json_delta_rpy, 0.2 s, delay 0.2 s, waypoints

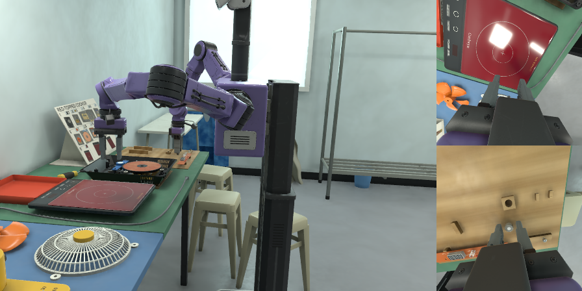R 329 -540 26, 0 0 -100, -10 -100 0, 30. L 466 205 179, 0 1 -100, -100 -7 0, 41. Base. Camera 108 1468 510, 1 -98 -22, -100 -1 4

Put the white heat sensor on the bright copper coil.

{"right": {"position": {"x": 0.0, "y": 0.0, "z": -4.0}, "rotation": {"roll": -0.1, "pitch": 0.1, "yaw": 0.6}}, "left": {"position": {"x": -0.8, "y": -0.2, "z": 0.0}, "rotation": {"roll": -0.1, "pitch": 0.1, "yaw": -0.7}}}
